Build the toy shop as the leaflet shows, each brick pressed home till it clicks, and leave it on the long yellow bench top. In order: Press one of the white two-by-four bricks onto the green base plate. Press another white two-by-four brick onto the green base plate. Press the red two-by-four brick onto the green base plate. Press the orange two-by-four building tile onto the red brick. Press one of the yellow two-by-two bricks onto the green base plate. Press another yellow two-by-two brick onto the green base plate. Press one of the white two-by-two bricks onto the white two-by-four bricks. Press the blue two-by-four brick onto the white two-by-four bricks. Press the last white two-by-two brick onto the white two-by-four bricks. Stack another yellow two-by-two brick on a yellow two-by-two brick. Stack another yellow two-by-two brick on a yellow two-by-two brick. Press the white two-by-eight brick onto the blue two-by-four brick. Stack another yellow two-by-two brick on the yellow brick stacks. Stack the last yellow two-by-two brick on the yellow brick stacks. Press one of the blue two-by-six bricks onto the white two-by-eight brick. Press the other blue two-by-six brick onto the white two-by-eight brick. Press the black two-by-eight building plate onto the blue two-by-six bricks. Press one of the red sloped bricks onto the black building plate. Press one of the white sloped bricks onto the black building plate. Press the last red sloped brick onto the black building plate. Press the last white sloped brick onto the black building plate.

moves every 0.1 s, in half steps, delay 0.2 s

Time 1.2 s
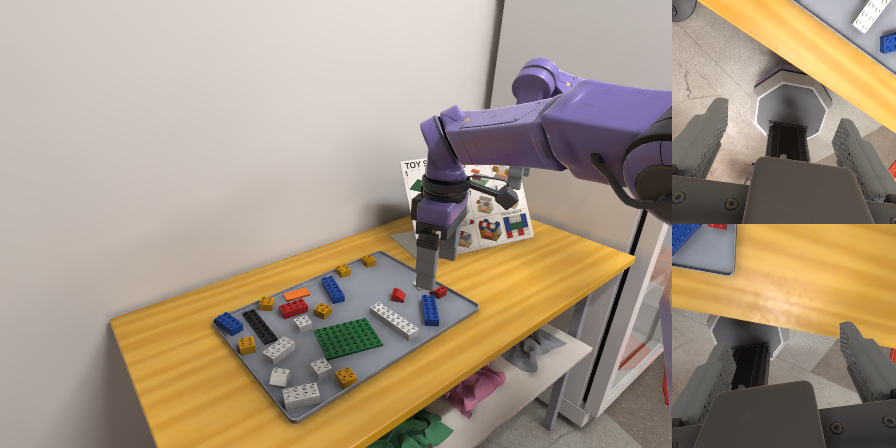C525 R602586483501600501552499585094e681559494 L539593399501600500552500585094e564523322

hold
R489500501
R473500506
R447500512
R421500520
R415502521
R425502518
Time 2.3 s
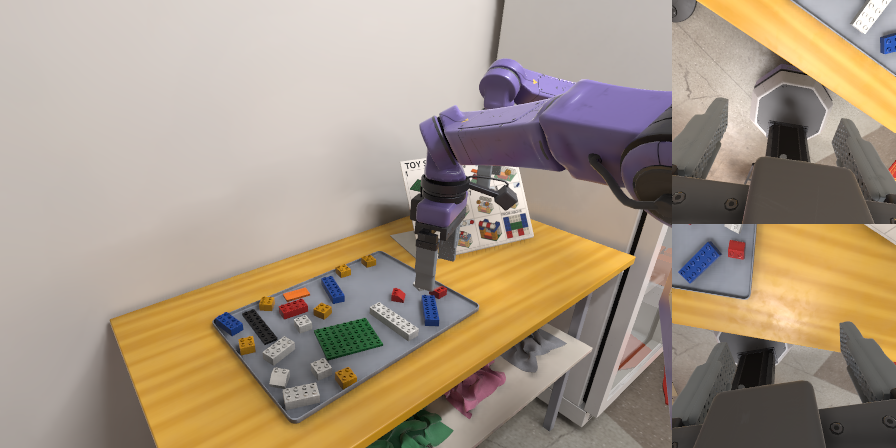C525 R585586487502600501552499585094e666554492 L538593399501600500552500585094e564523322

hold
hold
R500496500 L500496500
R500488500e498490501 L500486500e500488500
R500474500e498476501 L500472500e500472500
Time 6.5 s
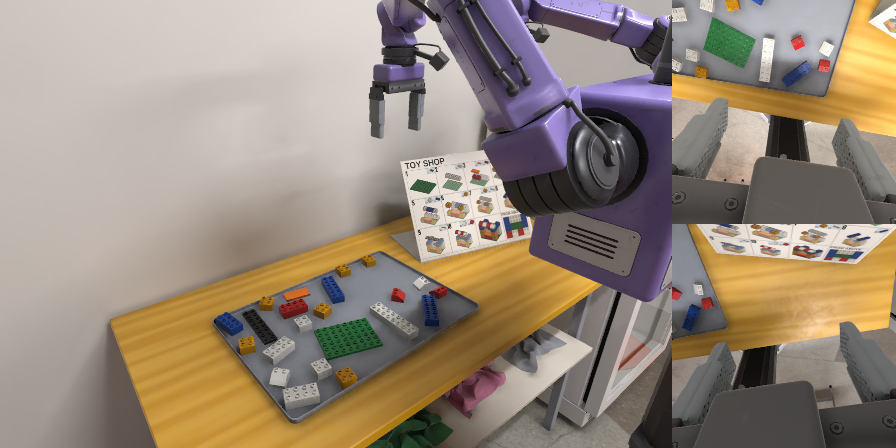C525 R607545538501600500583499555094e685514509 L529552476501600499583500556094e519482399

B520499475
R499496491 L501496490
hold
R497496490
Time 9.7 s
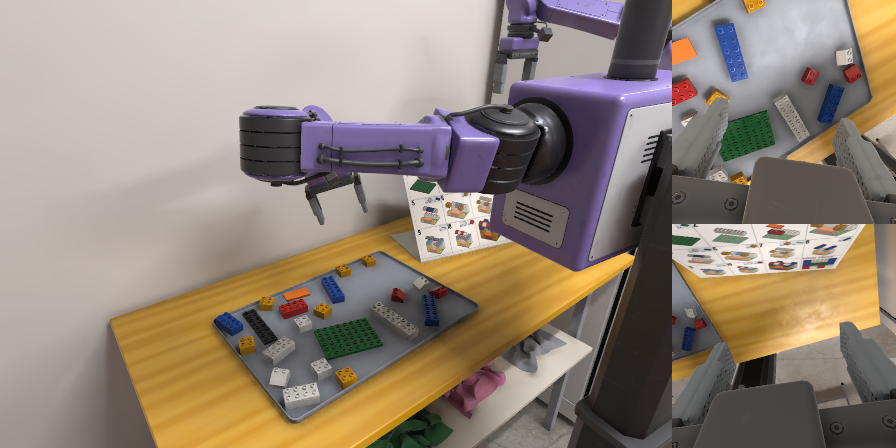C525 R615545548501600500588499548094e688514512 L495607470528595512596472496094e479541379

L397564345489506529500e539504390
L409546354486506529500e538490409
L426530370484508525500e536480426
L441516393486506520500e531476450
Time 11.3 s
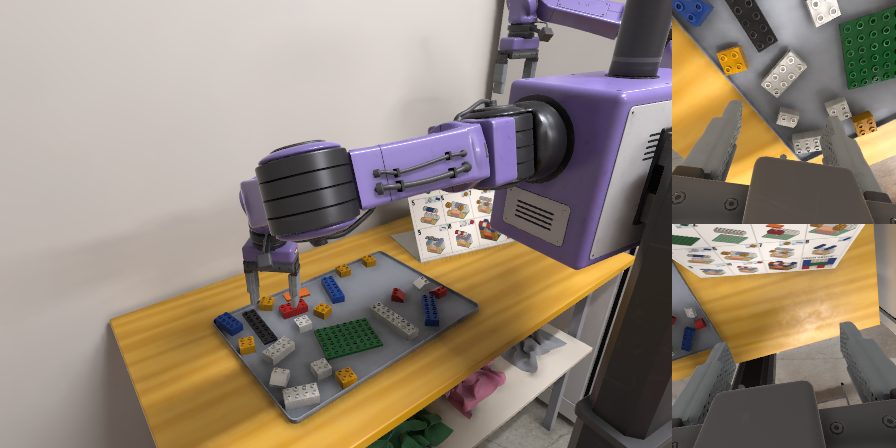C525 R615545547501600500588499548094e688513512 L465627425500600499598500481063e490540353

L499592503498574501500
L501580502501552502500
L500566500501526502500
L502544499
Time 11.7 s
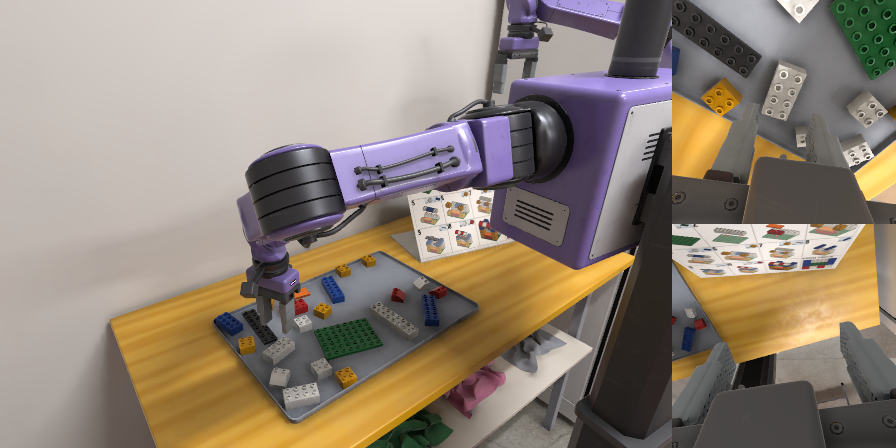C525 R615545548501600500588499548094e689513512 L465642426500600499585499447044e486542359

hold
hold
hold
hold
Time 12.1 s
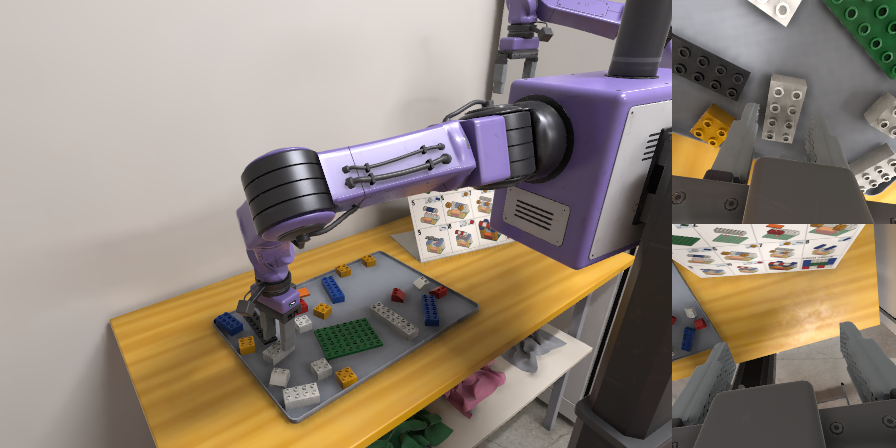C525 R615545548501600500588499548094e689513512 L465651426500600499578500437044e484545363

L497512499
L497526499
L497536499
L497534499e496516514
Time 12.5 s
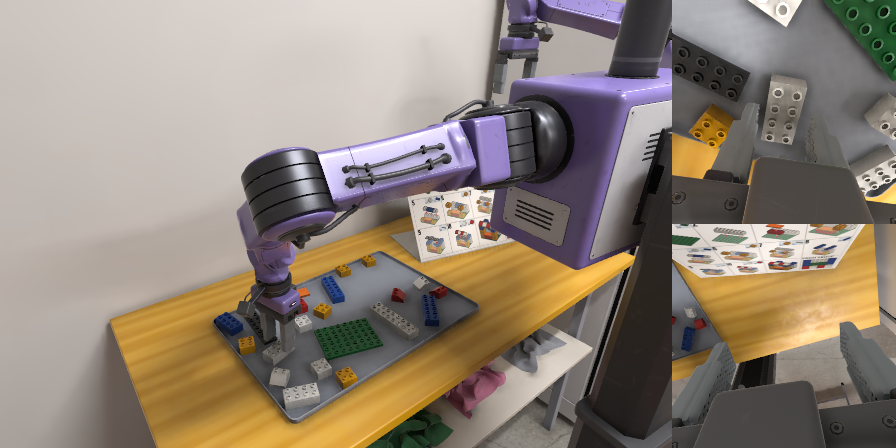C525 R615545548501600500588499548094e688513512 L465652426499600499578500437044e484545363

L499522498
L499510498500500500460
L500500500500500500460
L500498500500502500460
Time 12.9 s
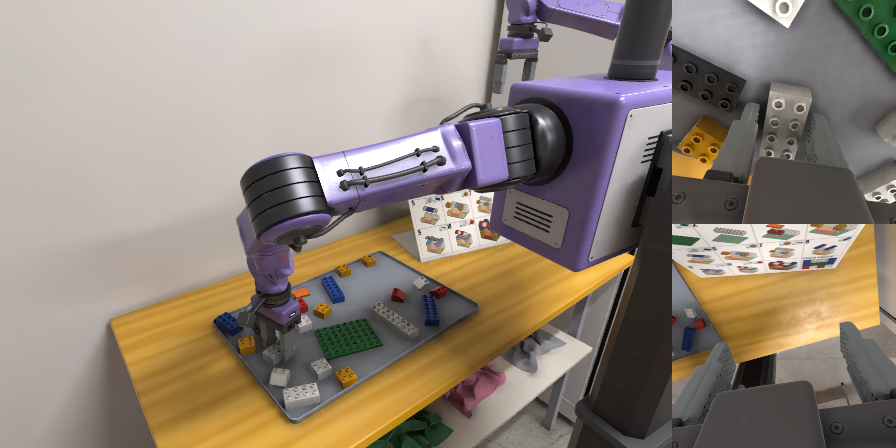C525 R615545548501600500588499548094e688514511 L464657426500600499578500437039e483547366

hold
L500496500
L503474501
L514452501500502500500
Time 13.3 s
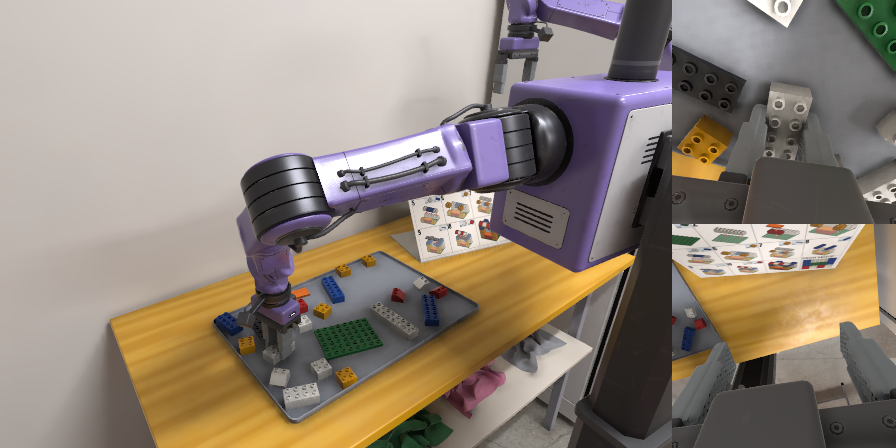C525 R615545548501600500588499548094e688514511 L464657426500600499577500437030e483547366

L557438507500516500500
L605444511500532500500
L649462519500548500500
L667478522500558500500
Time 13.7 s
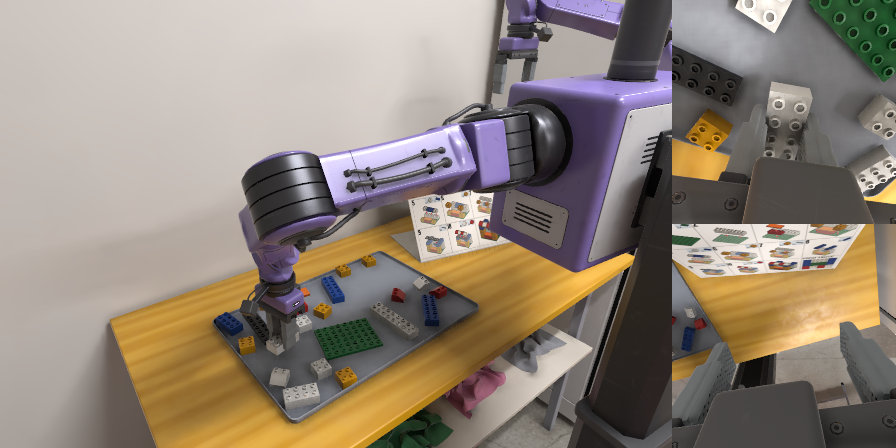C525 R615545547502600500588499548094e688514512 L469649426499600499575500433030e485545362

L671494524499564498500
L660504521499564498500
L627518517499546498500
L588528509
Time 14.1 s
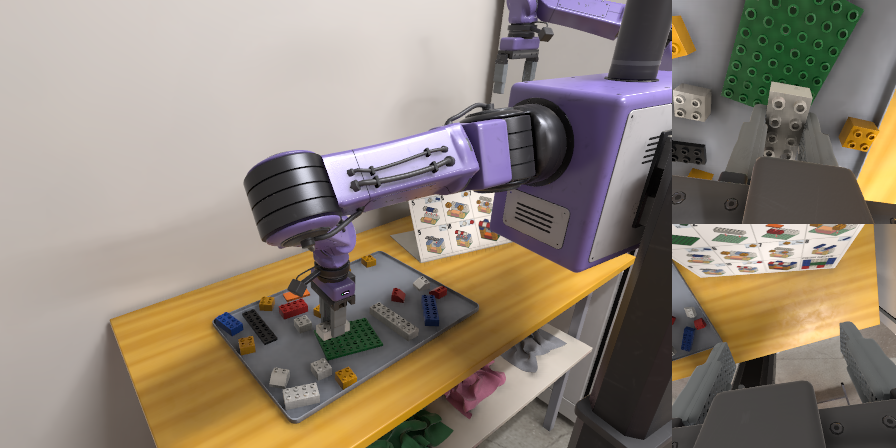C525 R615545548501600500588499548094e688514511 L500646431499600499544500410030e485546363

L549526504
hold
hold
hold
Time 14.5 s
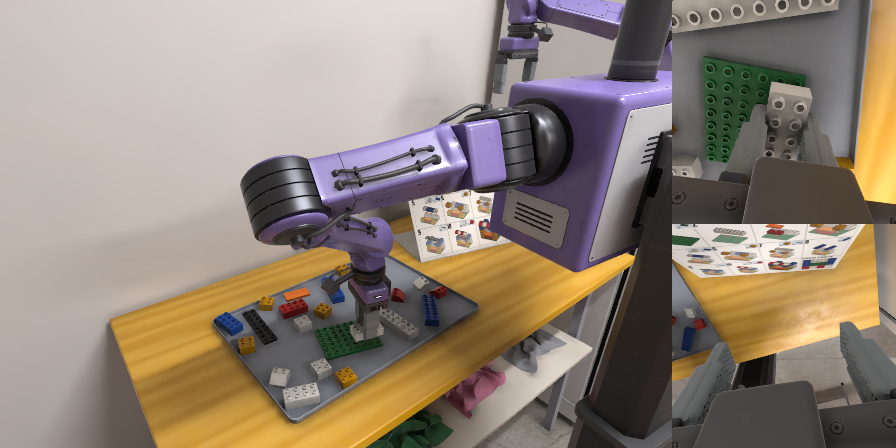C525 R615545548501600500588499548094e688514512 L512650433499600499534500406030e482549370

hold
L497510499500502500500
L497520499
L497526499
L497524499
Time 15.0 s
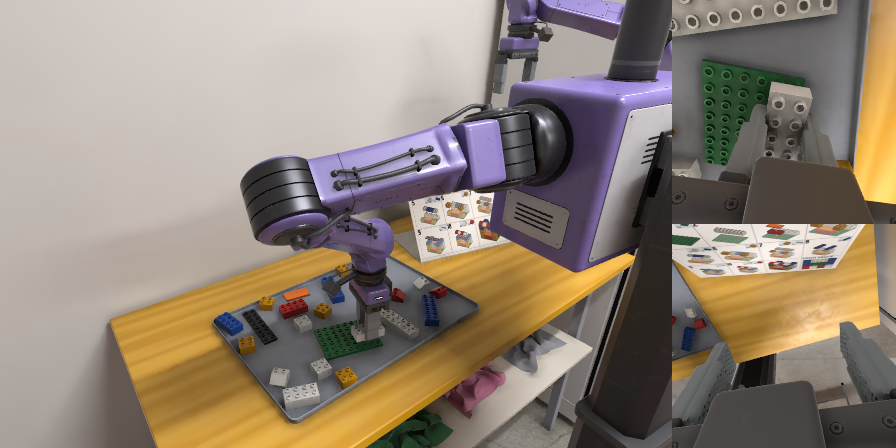C525 R615545548501600500588499548094e688514511 L511651433499600499534500406030e482550371

L500518500
L500512500
hold
L500502500
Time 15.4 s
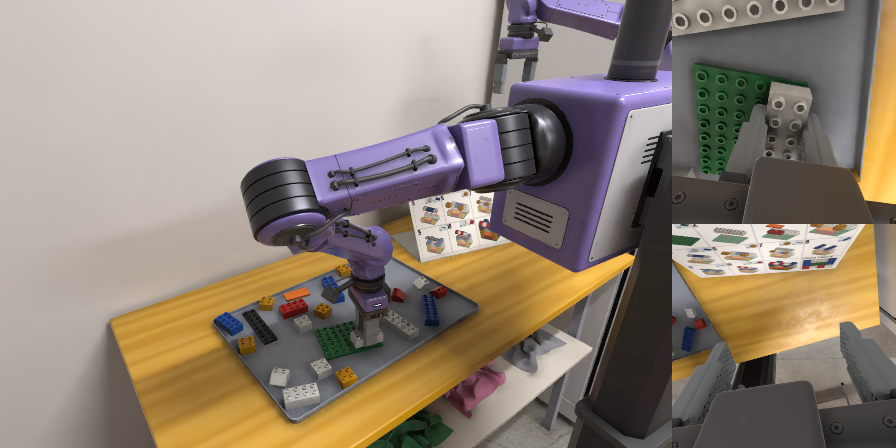C525 R615545548501600500588499548094e688514512 L511654433499600499533500406030e482551373

hold
hold
L500508500
L500516500
L500522500
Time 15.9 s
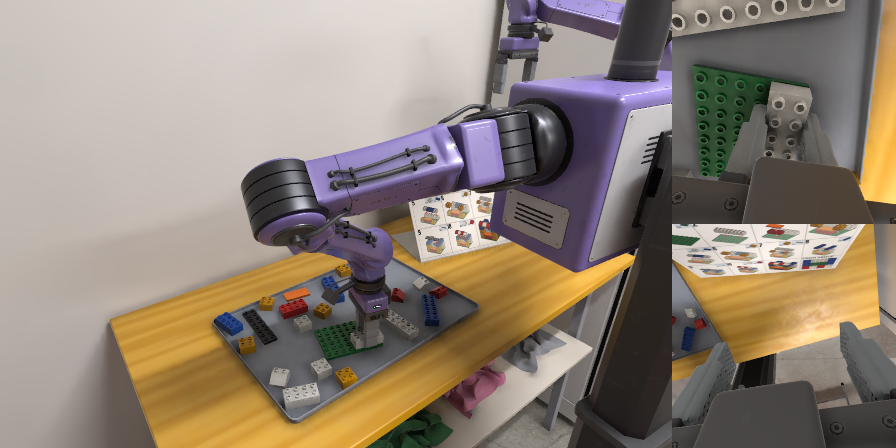C525 R615545548501600500588499548094e688514512 L511655433499600499534500406030e482551373

L500528500
L500526500
L500522500
L500512500
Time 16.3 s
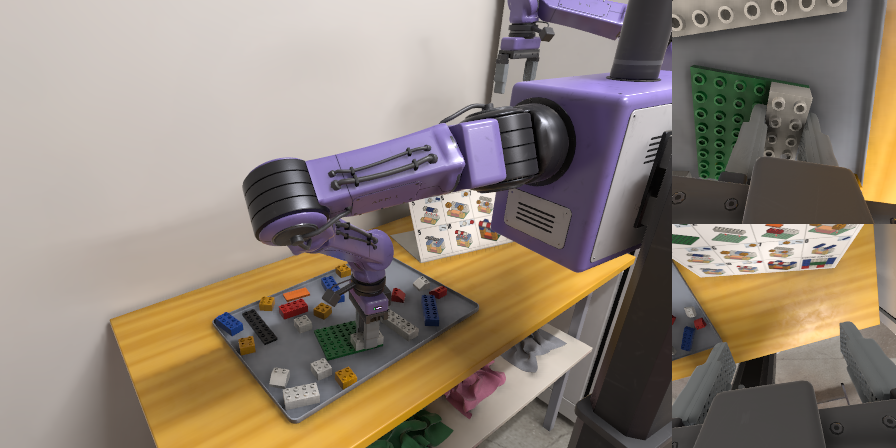C525 R616545547501600500588499548094e688514512 L511655433498600500534500406030e481551373

L500502500
L500500500
hold
hold
hold
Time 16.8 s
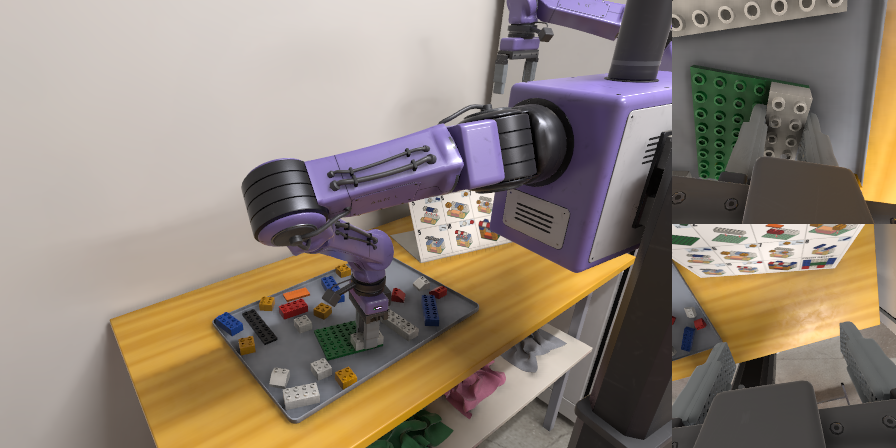C525 R615545548501600500588499548094e688514511 L511655433499600500534500406030e482551373

hold
L500476500
L495450499
L474422494500496500500
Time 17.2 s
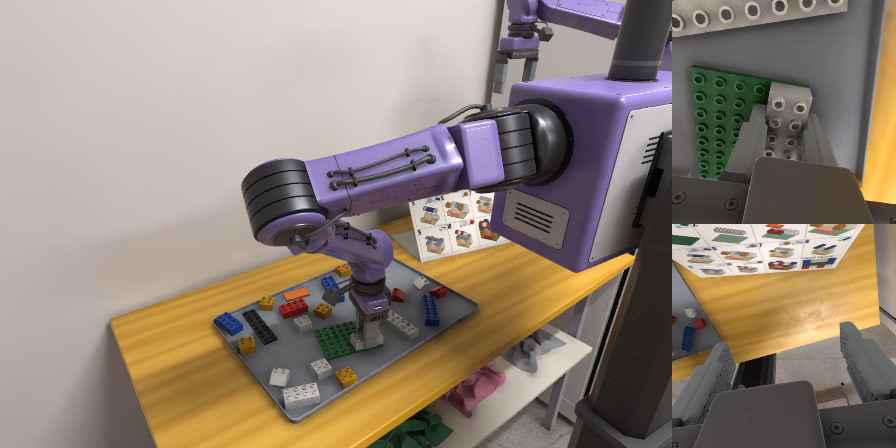C525 R615545548501600500588499548094e688514511 L511655433499600500534500406030e482551373

L449416488500486500500
L426436483500458500500
L411464482500430500500
L391488479498410501500
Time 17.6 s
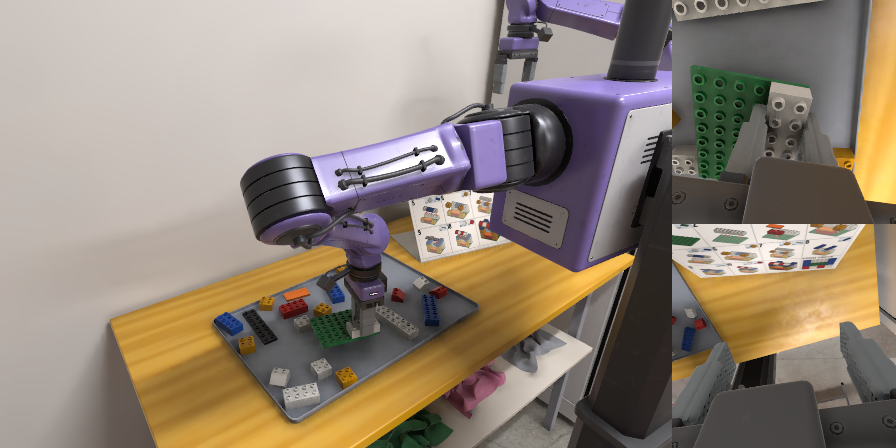C525 R615545548501600500588499548094e688514512 L506643432499600500538500407030e485545361

L374500478498402501500
L361502474500402500500
L359504470500400500500
L357502471501402502500
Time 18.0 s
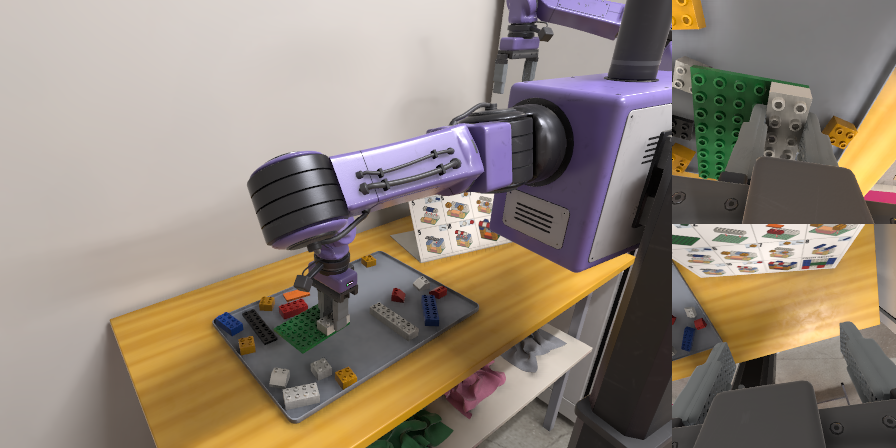C525 R615545548501600500588499548094e688514511 L488641427500600499578499438030e488544355

L358504473499402503500
L361504474499402503500
L369506476500402500500
L386504478501402502500
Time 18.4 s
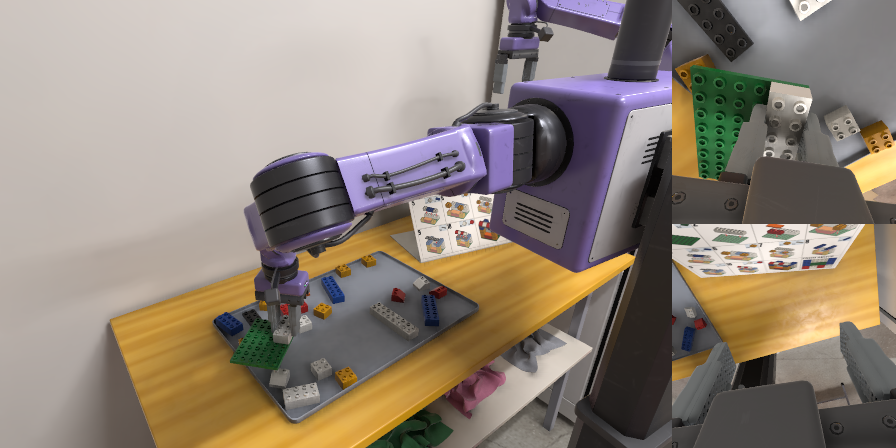C525 R615545547501600500588499548094e688514511 L464641422500600499600499491030e488544356

L403506479501406502500
L408514481499426503500
L408526481498450501500
L428542486498476501500
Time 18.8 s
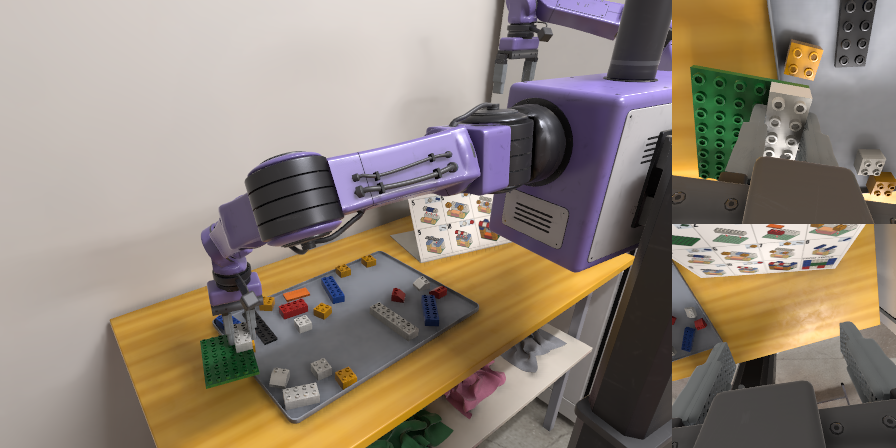C525 R615545548501600500588499548094e688514512 L445642417501600499588499547030e486545361

L457554493
L485558497501498502500
L497552499
L502538499
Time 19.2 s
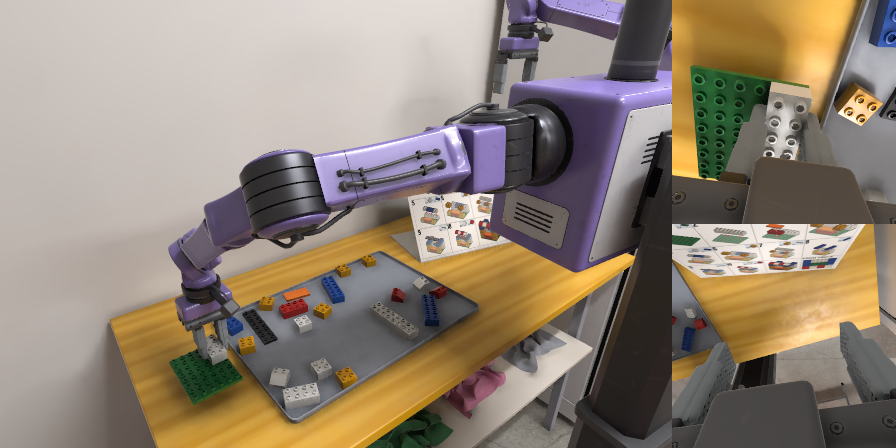C525 R615545548501600500588499548094e688514511 L434650415501600499579500561030e482547370

L502526499
hold
L500506500
hold
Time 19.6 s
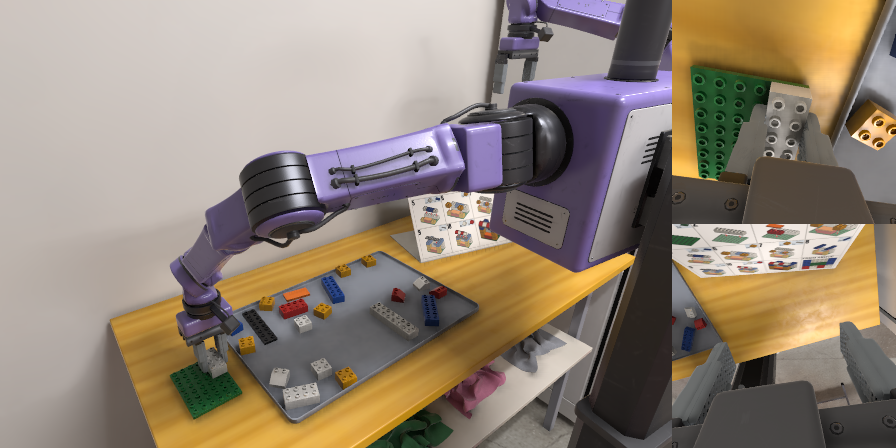C525 R615545547501600500588499548094e688514512 L434656415501600499579500561030e481549373

hold
L500502500500500500514
L500502500500500500510
hold
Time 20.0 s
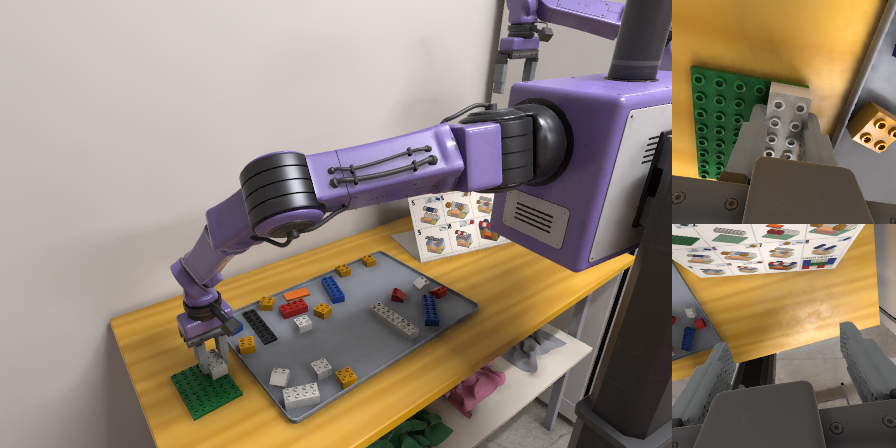C525 R615545548501600500588499548094e688514512 L434657415501600499579500561044e481549373

hold
L500486500
L502464499
L517448493501492502500
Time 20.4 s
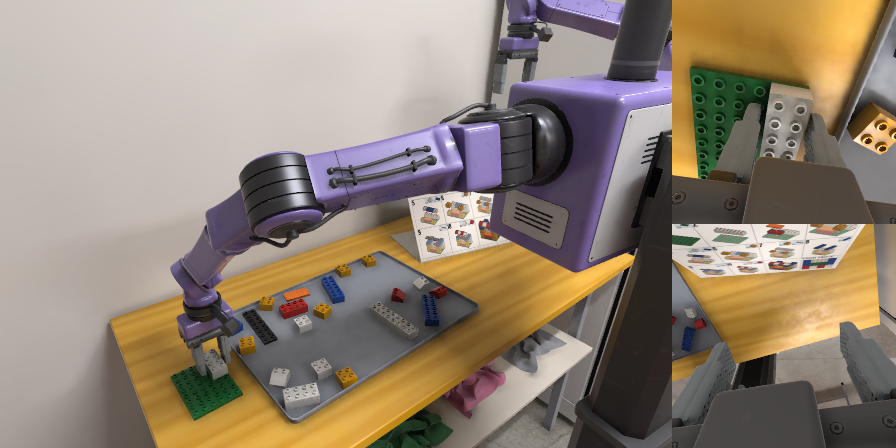C525 R615545548501600500588499548094e688514511 L434657415501600499579500561040e481549373

L545446479500476500500
L575458466500454500500
L593474458500430500500e538478414
L607486453500414500500e541474419
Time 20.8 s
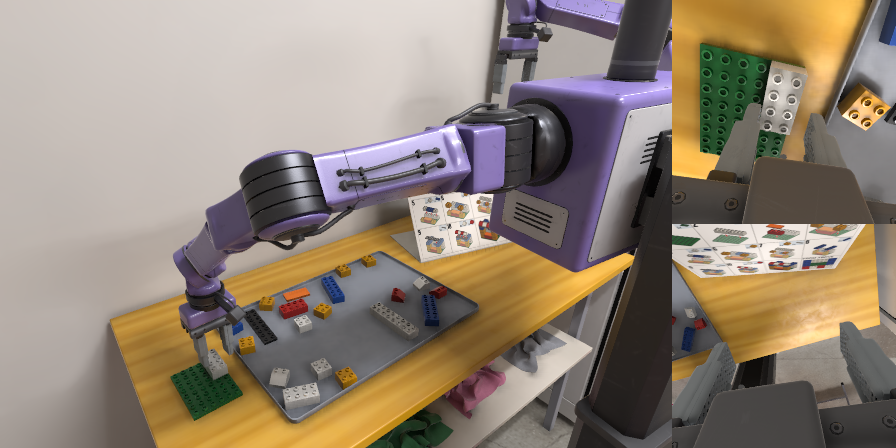C525 R615545548501600500588499548094e688514512 L440648412500600499572500569040e485545362

L617494447499406498500e546470423
Re499500498 L620496448501404497503e549470428
L612498450501404497500
L600500454502408499495
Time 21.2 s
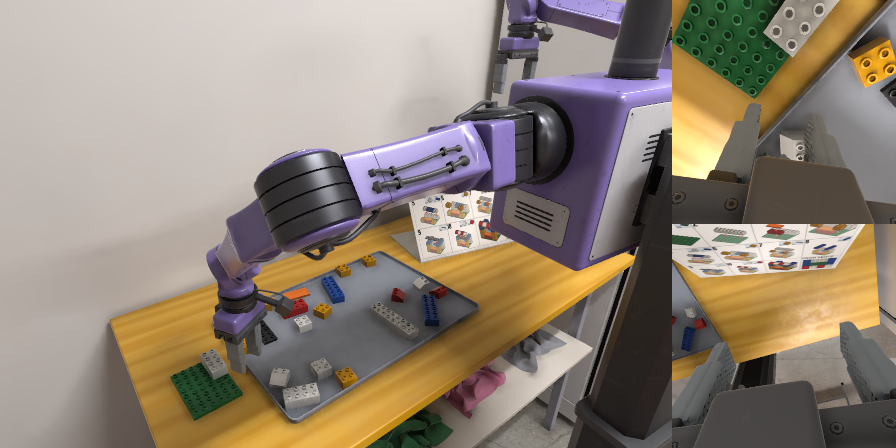C525 R615545548501600500588499548094e688513512 L460646405500600500528500596043e493541349

L591504457500420500500
L579514464499440498500
L562528471499466498500
L542530481
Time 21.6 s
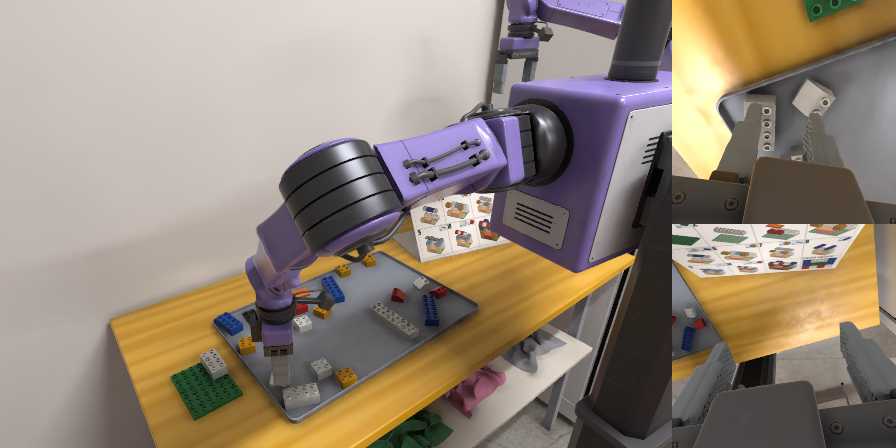C525 R615545547501600500588499548094e688513511 L474646398500600500484500599038e498537342

L522522490
hold
hold
hold
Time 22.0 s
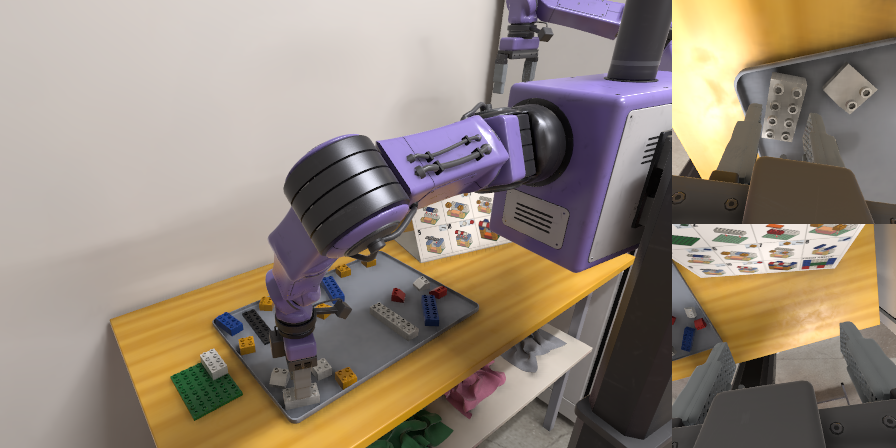C525 R615545548501600500588499548094e688513511 L481651396501600500474500596038e500537341

L500504500500500500505
L499508498
hold
L499506498
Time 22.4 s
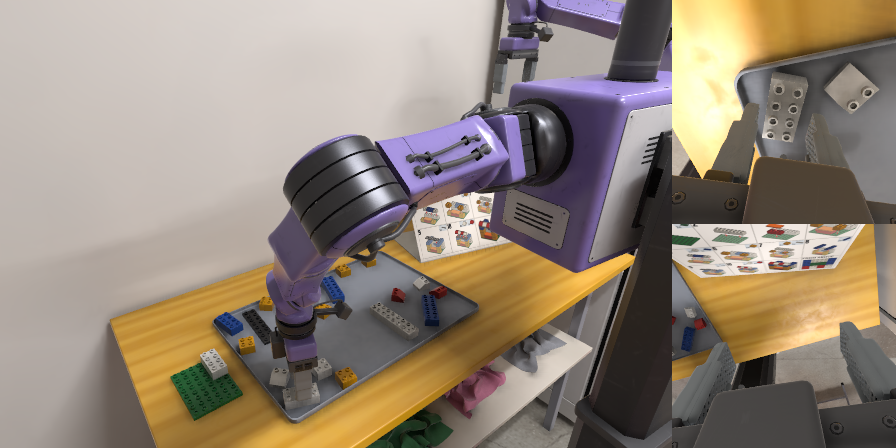C525 R615545548501600500588499548094e688513511 L482651396501600500474500596043e500537341

L500510500
L500518500
L500522500
L500520500
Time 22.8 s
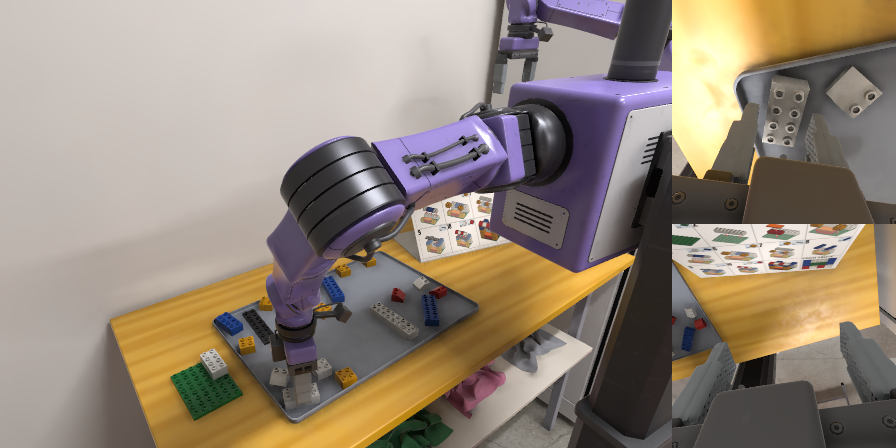C525 R615545547501600500588499548094e688513511 L481653395501600500474500596043e499538342

L500512500
L500506500500500500460
L500502500500500500460
L500500500500500500469
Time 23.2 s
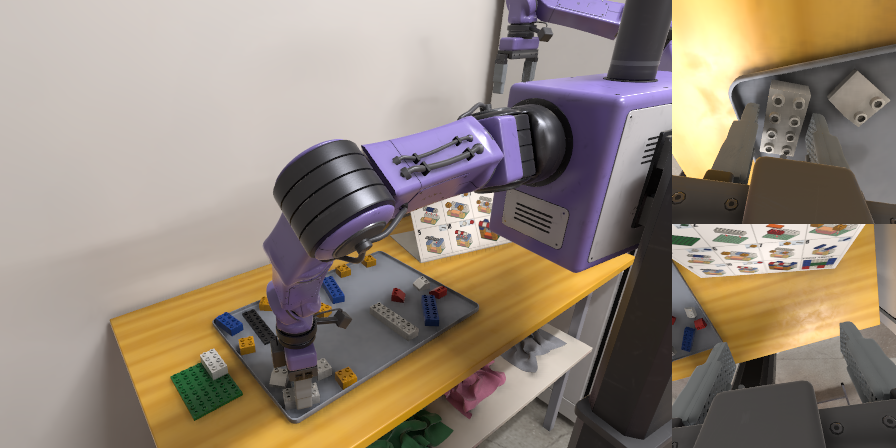C525 R615545548501600500588499548094e688513511 L481656395501600500474500596031e497538344

hold
L500496500
L500478500
L496458500500502500500
L475444505500514500500
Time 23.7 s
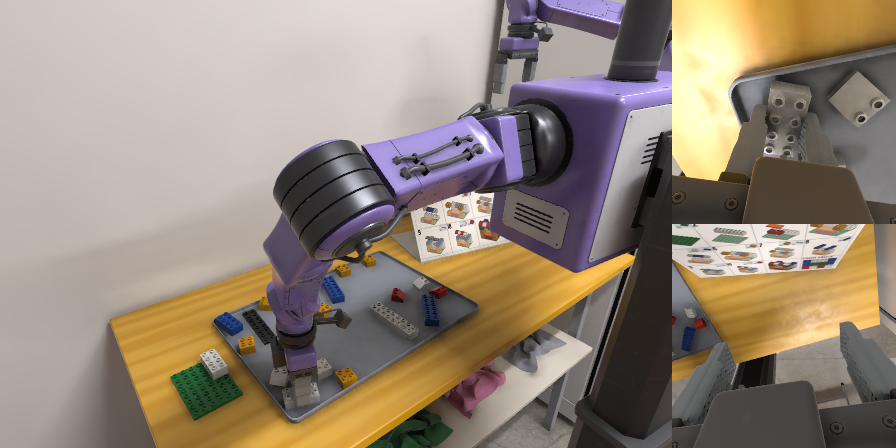C525 R615545548501600500588499548094e688513511 L481655395501600500474500596030e498538343

L451446512500532500500
L433460515500556500500
L425474518500576500500
L420486521500588500500
